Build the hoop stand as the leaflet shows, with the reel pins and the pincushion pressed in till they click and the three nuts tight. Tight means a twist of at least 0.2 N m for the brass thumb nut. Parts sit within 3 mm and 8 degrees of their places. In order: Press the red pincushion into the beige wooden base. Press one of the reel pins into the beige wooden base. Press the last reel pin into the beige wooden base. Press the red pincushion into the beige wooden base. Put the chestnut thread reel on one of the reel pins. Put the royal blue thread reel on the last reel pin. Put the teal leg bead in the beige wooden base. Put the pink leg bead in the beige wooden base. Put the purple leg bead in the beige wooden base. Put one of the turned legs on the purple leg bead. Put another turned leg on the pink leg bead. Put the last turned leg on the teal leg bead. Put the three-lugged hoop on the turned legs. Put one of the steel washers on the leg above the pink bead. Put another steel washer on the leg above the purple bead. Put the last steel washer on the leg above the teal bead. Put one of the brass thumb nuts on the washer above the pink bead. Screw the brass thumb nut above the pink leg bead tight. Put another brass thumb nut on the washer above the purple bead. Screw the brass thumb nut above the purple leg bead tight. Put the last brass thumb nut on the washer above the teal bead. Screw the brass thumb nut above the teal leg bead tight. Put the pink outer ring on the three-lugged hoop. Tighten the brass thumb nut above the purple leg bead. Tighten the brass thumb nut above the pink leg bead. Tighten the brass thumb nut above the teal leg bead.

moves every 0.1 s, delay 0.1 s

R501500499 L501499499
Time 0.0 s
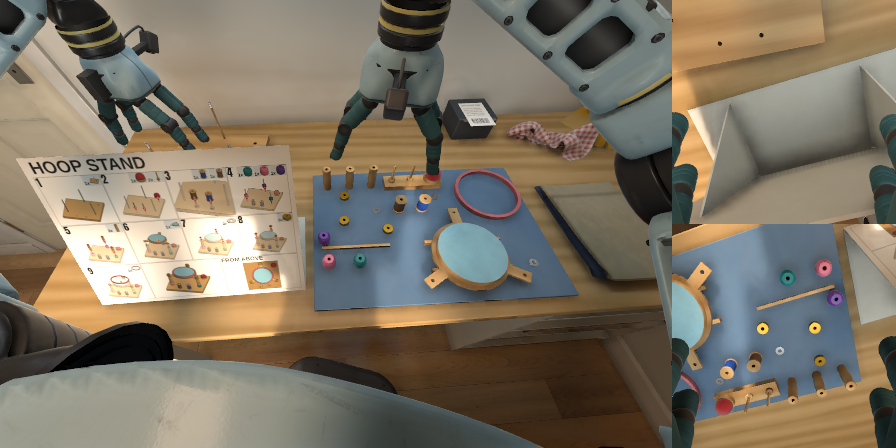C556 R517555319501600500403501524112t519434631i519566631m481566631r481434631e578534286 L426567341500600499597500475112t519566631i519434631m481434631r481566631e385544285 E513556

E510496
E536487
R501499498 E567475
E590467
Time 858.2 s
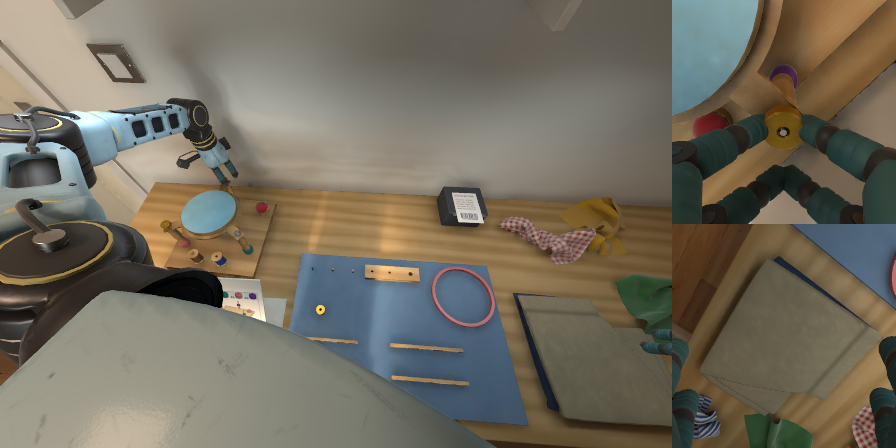C557 R635605250500600500449500586112t519434631i519566631m481566631r481434631e614546175 L418642386507600506442499582011t518513630i519485630m481497629r481503629e403555314 E529557

hold
hold
Lt500485493i500522490m500515490r500479486
Lt500496499i500506498m500494501r500498496
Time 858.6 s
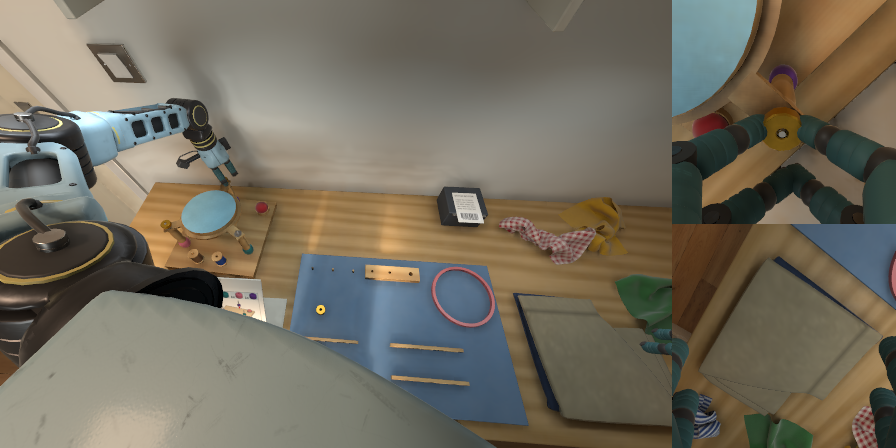C557 R635605250500600500449500586112t519434631i519566631m481566631r481434631e614546176 L418642386507600506442499582011t518513630i519485630m481502626r481507632e403555314 E529557

Lt500504501i500496501m500484505r500507499
Lt500513501i500486501m500476505r500515500
Lt501510500i500489501m500479504r500515501
Li500494501
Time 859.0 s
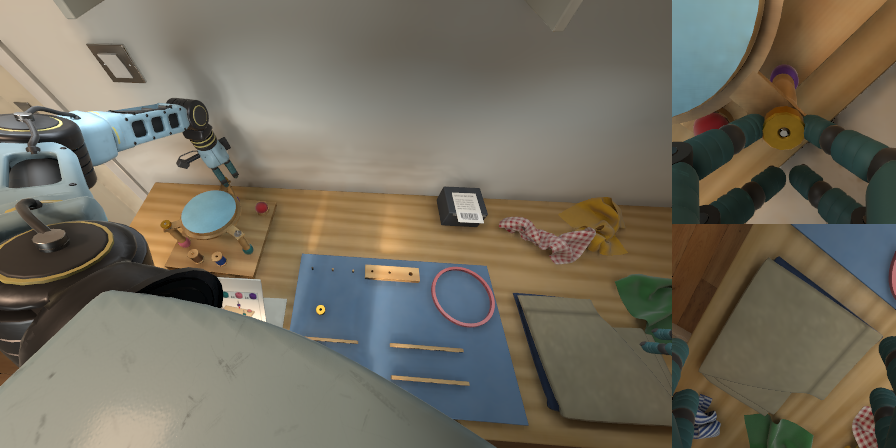C557 R635605250500600500449500586112t519434631i519566631m481566631r481434631e614546176 L418642386507600505442499582023t518519631i519480630m481490629r481514631e403555314 E529557

Li500500501
Li500502500m500497500
hold
hold
hold
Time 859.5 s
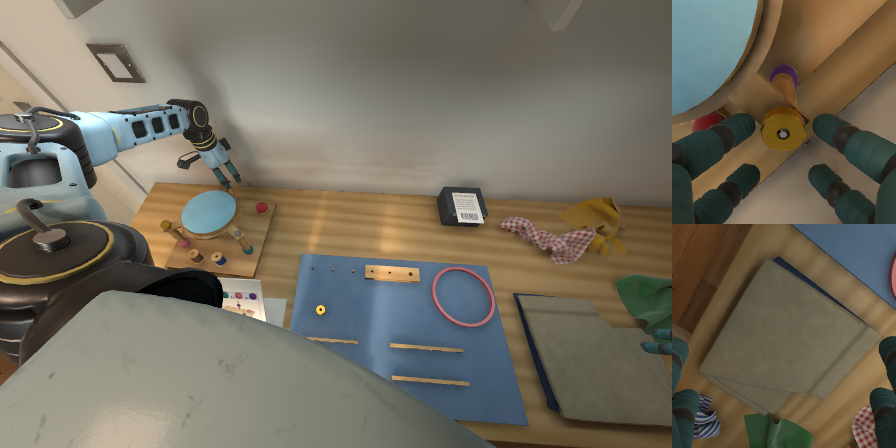C557 R635605250500600500449500586112t519434631i519566631m481566631r481434631e614546175 L418642386507600506442499582033t519525631i519475631m481476631r481524631e403555313 E529557

hold
Lt500496500i500505500m500504500r500494500
hold
Lt500496500i500505500m500504500r500494500
Lt500496500i500505500m500504500r500494500
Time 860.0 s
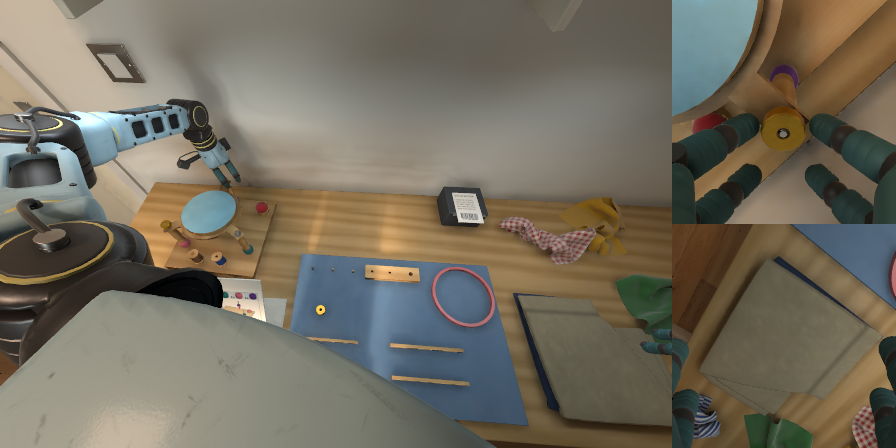C557 R635605250500600500449500586112t519434631i519566631m481566631r481434631e614546175 L418642386507600506442499582027t519522631i519478631m481478631r481521631e403555313 E529557

Lt500496500i500505500m500504500r500494500
Lt500496500i500501500m500504500r500494500
Lt500496500m500504500r500494500
Lt500495500i500500499m500504500r500494499
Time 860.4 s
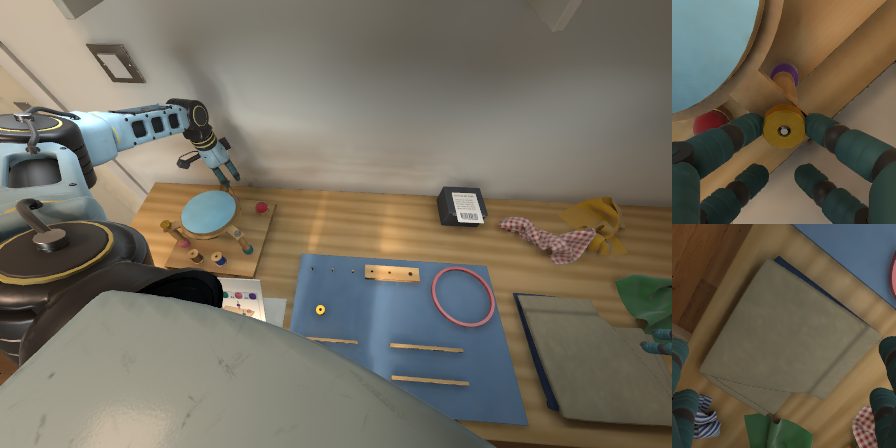C557 R635605250500600500449500586112t519434631i519566631m481566631r481434631e614546176 L418642386507600506442499581022t519519631i519480632m481483631r481514631e402555314 E529557

Lt500495500m500504501r500494500
Lt500494500m500504501r500495500
Lt500494500i500501500m500505500r500495500
Lt500493499m500506500
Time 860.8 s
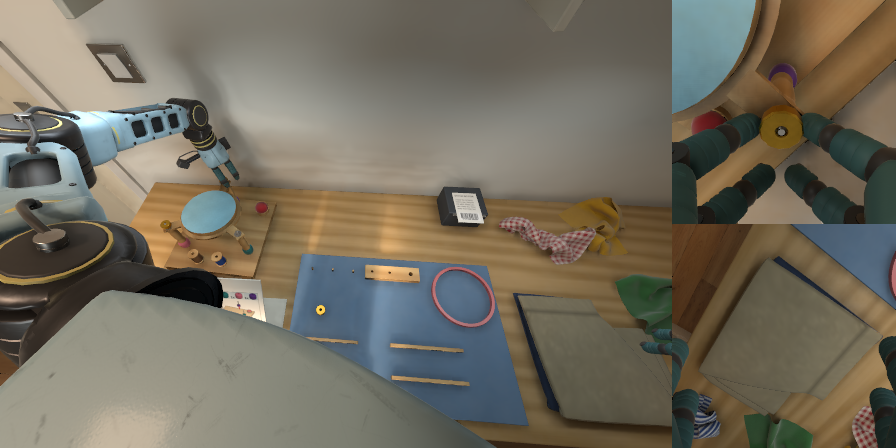C557 R635605250500600500449500586112t519434631i519566631m481566631r481434631e614546175 L418642386507600506442499582021t519516632i519478631m481487631r481508631e403555313 E529557

Lt500492499i500501500m500506500
Lt500497499m500506500
Lt500494497i500507498m500505497r500494497
Lt500489496i500513496m500510495r500488495
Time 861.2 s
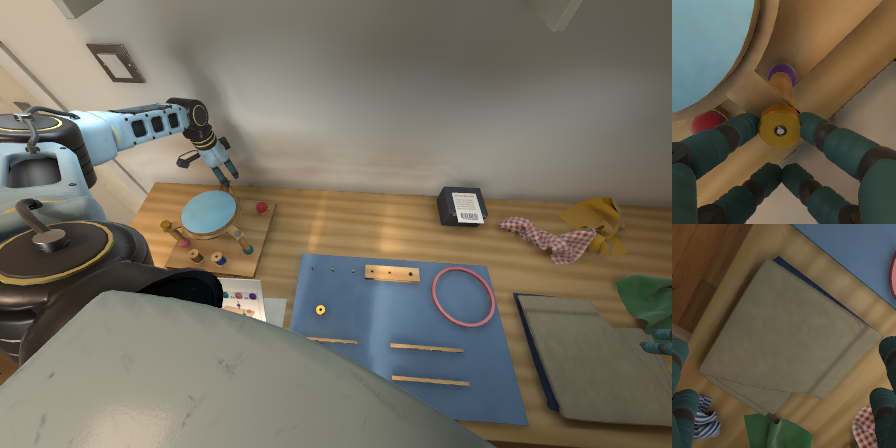C557 R635605250500600500449500586112t519434631i519566631m481566631r481434631e614546175 L418641387507600506442499582020t519514632i519478632m481492632r481506632e403555313 E529557

Lt499486495i500518494m500515492r500484492
Lm500514493
Lt500488495r500486493
hold
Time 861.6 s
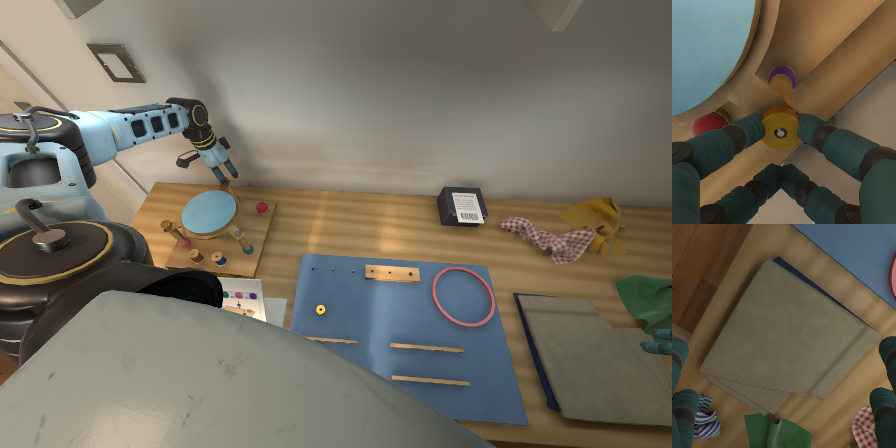C557 R635605250500600500449500586112t519434631i519566631m481566631r481434631e614546176 L418641386507600506442499582013t518512631i519483630m481494631r481503631e403555314 E529557

Lt500489496i500511497m500512494r500488494
Lt500495498i500504499m500502498r500500498
Lt500502500i500497500m500494500r500510500
Lt500505500i500494500m500491500r500513500
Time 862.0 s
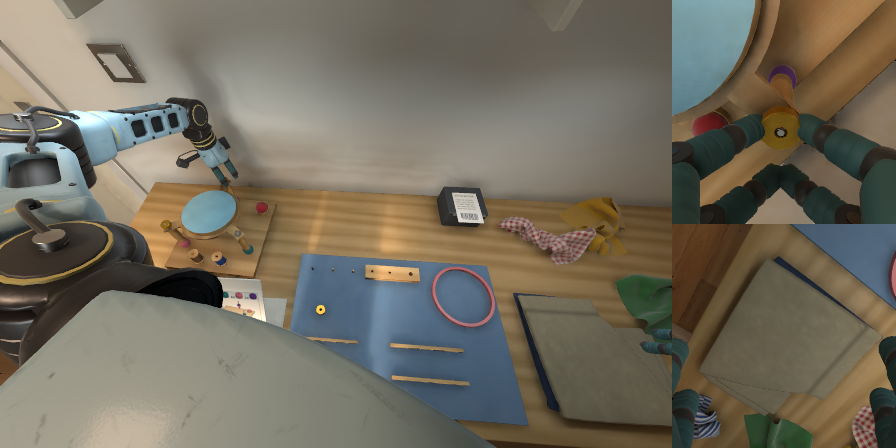C557 R635605250500600500449500586112t519434631i519566631m481566631r481434631e614546176 L418641386507600506442499582014t518513631i519482630m481493631r481503631e403555314 E529557

Lt500512500i500484501m500483501r500519501
Lt500510499i500489501
Lt500505499i500495501
Lt500501500i500503500
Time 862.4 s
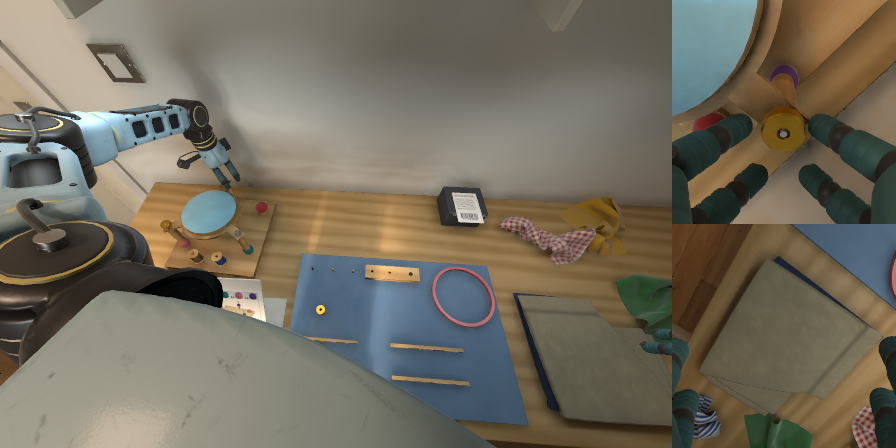C557 R635605250500600500449500586112t519434631i519566631m481566631r481434631e614546175 L418642386507600506442499582037t518524631i519471631m481479631r481520631e403555313 E529557

Li500505500r500502500
hold
hold
L499499500500492500500
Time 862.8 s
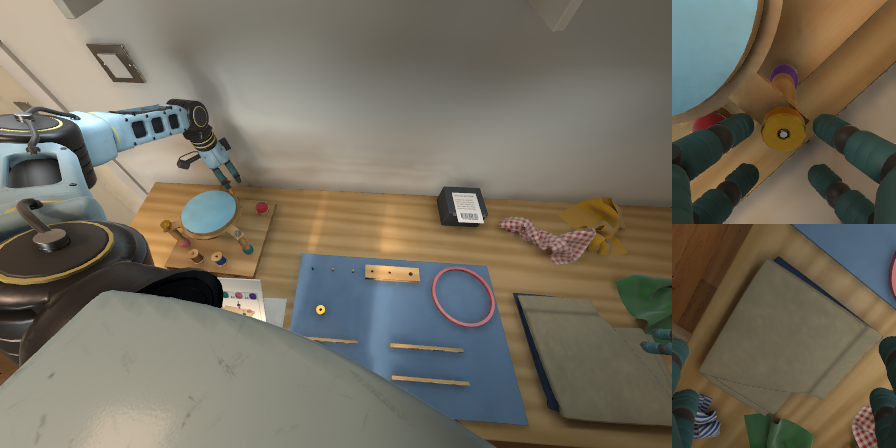C557 R635605250500600500449500586112t519434631i519566631m481566631r481434631e614546175 L418642386507600506442499582034t518525631i519474631m481476631r481524631e403555313 E529557

L499499501500482500500
L498498501500470500500
L497498502500462500500
L495498502500457500500
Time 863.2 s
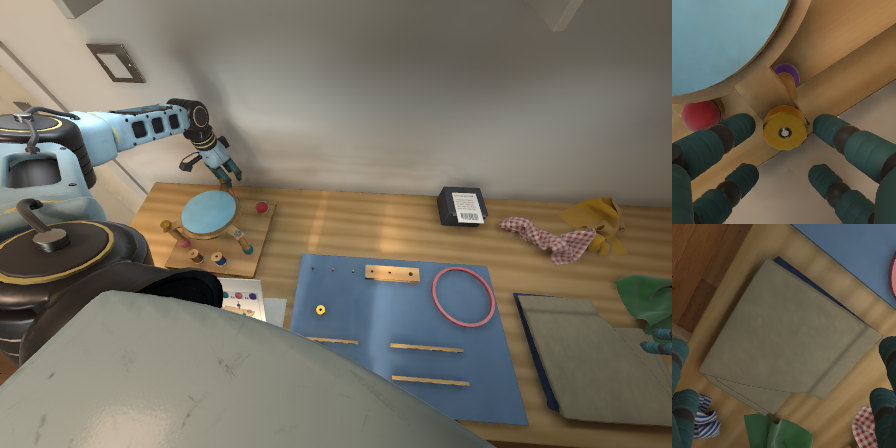C557 R635605250500600500449500586112t519434631i519566631m481566631r481434631e614546175 L417642387506600507424500564034t518525631i519475631m481475631r481524631e403555313 E529557

L495499501500456500500
L494500500500456500500
L493500500500456500500
L492500499500456500500
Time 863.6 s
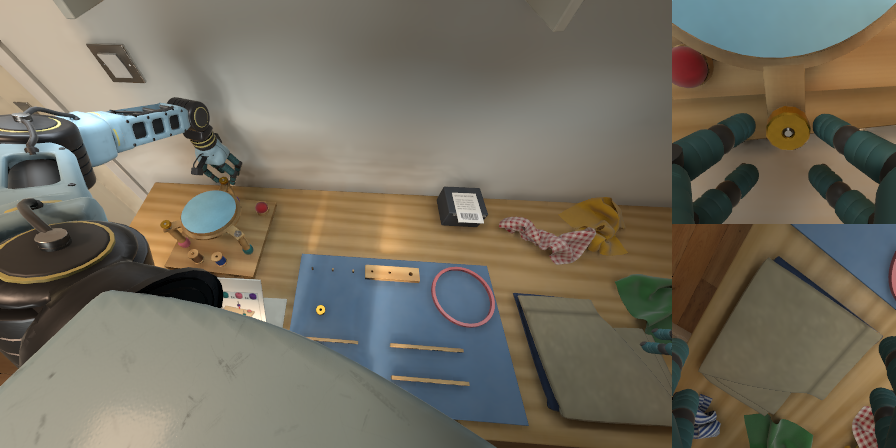C557 R635605250500600500449500586112t519434631i519566631m481566631r481434631e614546175 L415642387501600509401500515034t518525631i519475631m481475631r481524631e402555313 E529557

L493499499500455500500e502497502
L494499498500455500500
L494499497500455500500
L494499495500456500500
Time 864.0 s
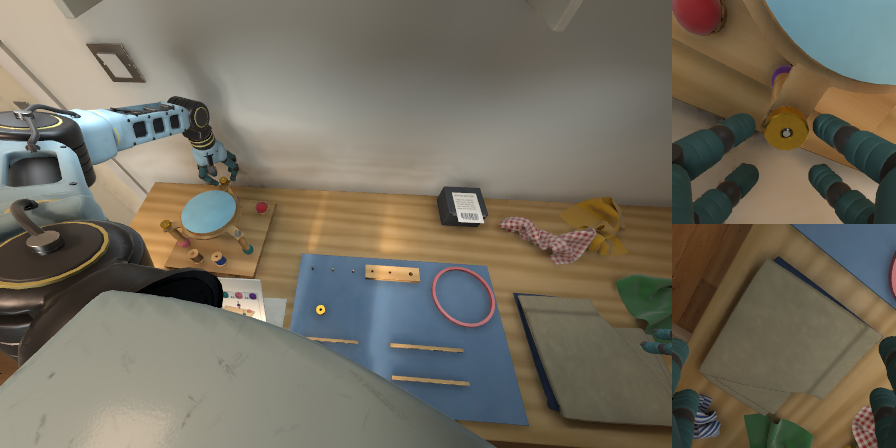C557 R635605250500600500449500586112t519434631i519566631m481566631r481434631e614546175 L412641387496600508408500460034t518525631i519475631m481475631r481524631e403554314 E529557

L495499495500456500500
L495499494500456500500
L496499494500457500500
L498500494500462500500
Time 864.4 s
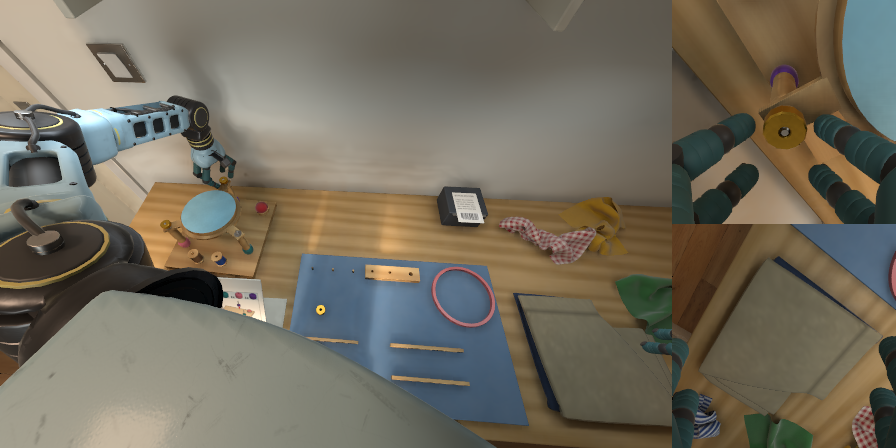C557 R635605250500600500449500586112t519434631i519566631m481566631r481434631e614546175 L410641385492600505443499418034t518525631i519475631m481475631r481524631e403555314 E529557

L499500495500470500500t500499500
L500500497500482500500
hold
hold
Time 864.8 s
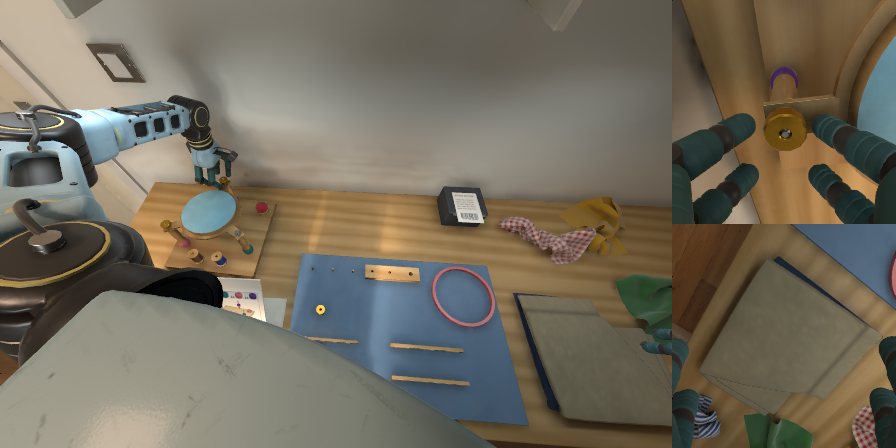C557 R635605250500600500449500586112t519434631i519566631m481566631r481434631e614546176 L410641383491600501474499404033t518525631i519475631m481475631r481524631e403555314 E529557

L499500499
hold
Li500501500
L499500499
L498501499t500499500m500502500r500498500
L497501498i500501500m500501500r500499500
hold
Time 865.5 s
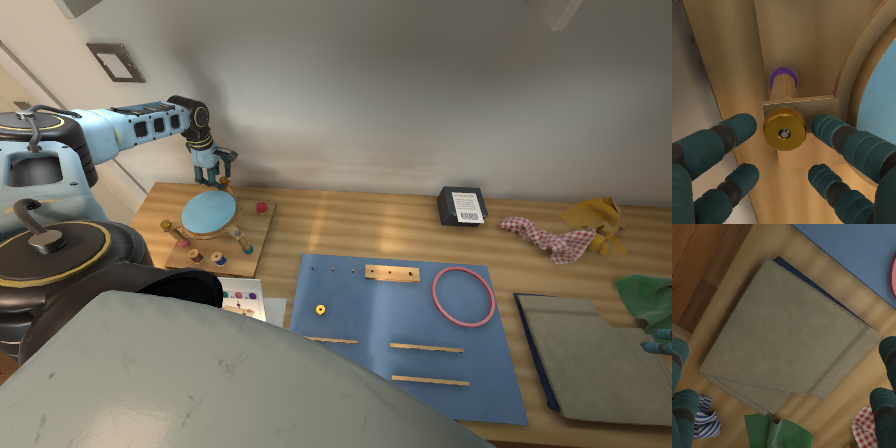C557 R635605250500600500449500586112t519434631i519566631m481566631r481434631e614546176 L410641383491600501474499403032t518524631i519476631m481476631r481524631e403555314 E529557

L498501499
hold
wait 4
L500501500t500495500i500505500m500506500r500495500
hold
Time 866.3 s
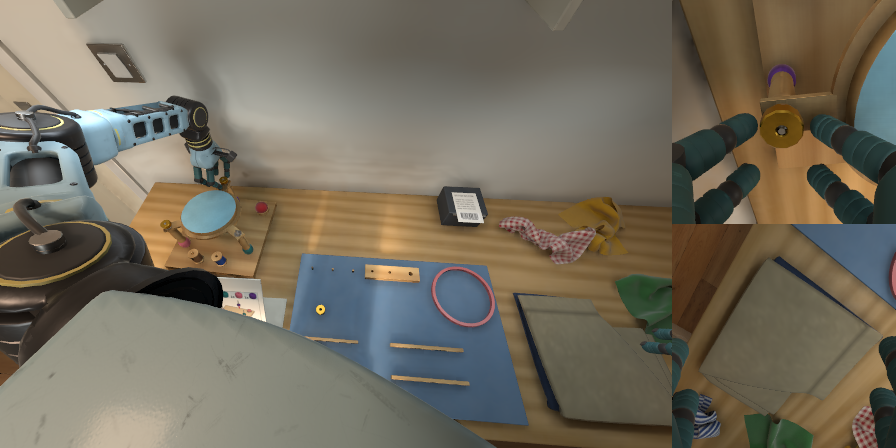C557 R635605250500600500449500586112t519434631i519566631m481566631r481434631e614546176 L409641383491600501474499403031t518523631i519476631m481476631r481523631e403555314 E529557

Lt500495500m500506500r500494500
Lt500495500i500505500m500506500r500494500
Lt500495500i500505500m500506500r500495500
Lt500495500i500505500m500506500r500494500
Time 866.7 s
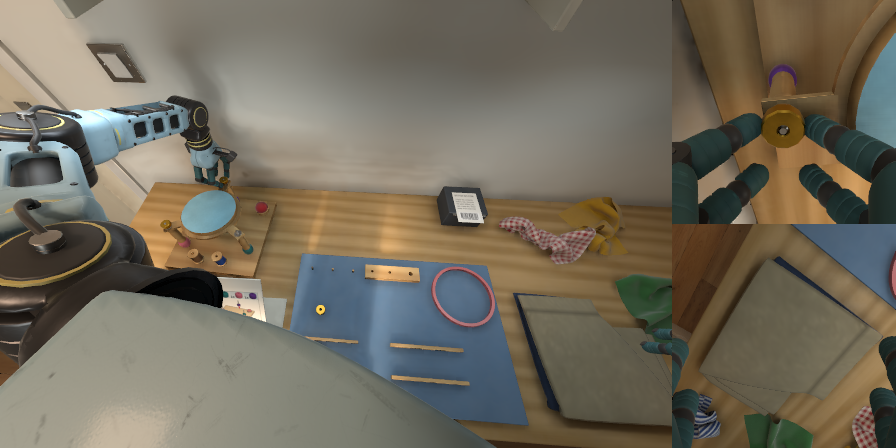C557 R635605250500600500449500586112t519434631i519566631m481566631r481434631e614546176 L409641383491600501474499403022t518518631i519480631m481483631r481517631e403555314 E529557

Lt500494500i500506500m500506500r500494500
Lt500494500i500506500m500506500r500494500
Lt500494500i500501500m500506500r500494500
L502503500t500493500i500501499m500506500r500494500
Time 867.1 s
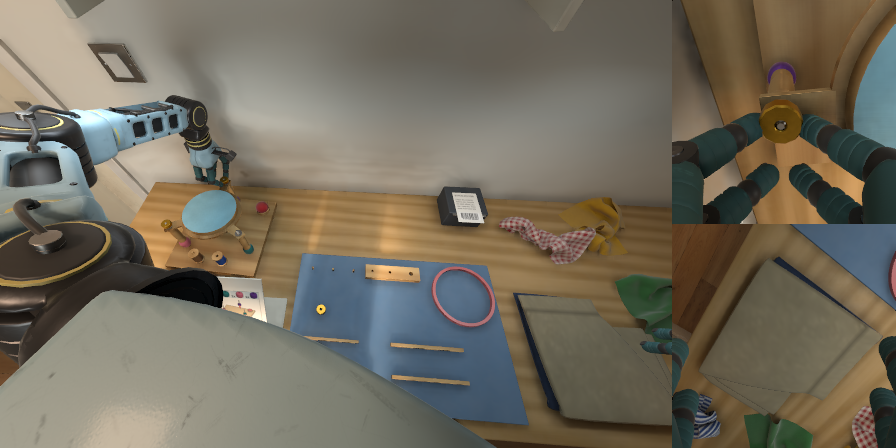C557 R635605250500600500449500586112t519434631i519566631m481566631r481434631e615546176 L409641383492600501474499403016t518514632i519483632m481490631r481510631e403555314 E529557

Lt501496499i500507498m500503499r500497499
Lt501492497i500515496m500509496r500492496
Lt501488495i500521493m500514493r500486493
Lt500487494i500520492m500515492r500485492
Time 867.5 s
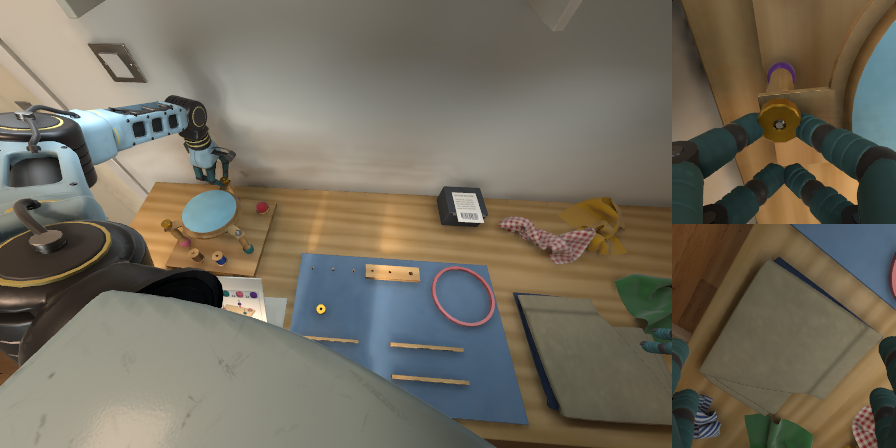C557 R635605250500600500449500586112t519434631i519566631m481566631r481434631e615546176 L409641384492600502474499403013t518512632i519483632m481494631r481506631e403555315 E529557

hold
Lt500488495r500487494
Li500518493m500513493r500488494
hold
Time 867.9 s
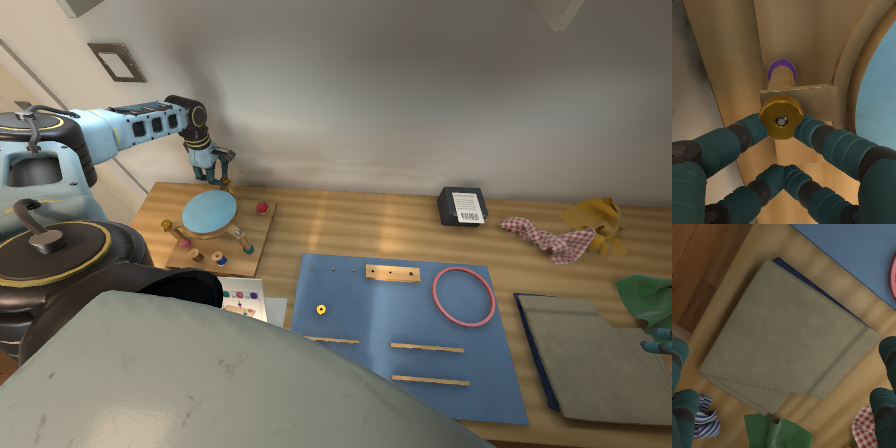C557 R635605250501600500449500586112t519434631i519566631m481566631r481434631e615546176 L409641384491600501474499403010t518511631i519485631m481496630r481504630e404555314 E529557

Li500518494m500513494r500488494
Lt500495498i500509497m500503498r500497498
Lt500502500i500499499m500493500r500505500
Lt500511499i500490499m500484500r500514500
